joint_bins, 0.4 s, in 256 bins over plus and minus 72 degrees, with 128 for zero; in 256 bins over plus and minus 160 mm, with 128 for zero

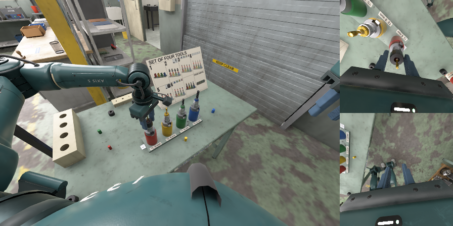R joints 112 67 -89 109 -74 108 -129, 393 -323 1104, 0 -1 -100, -12 -99 1, 31. L joints 92 47 -97 116 -91 85 144, 400 169 935, 0 0 -100, -97 26 0, 42. Torso joints 389. Base. Head 12 46. Camera 108 17 1318, 68 14 -72, 21 -98 0

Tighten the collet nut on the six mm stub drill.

128 128 128 128 128 128 128 71 128 128 128 128 128 128 128 61 128 128 128 128 128 128
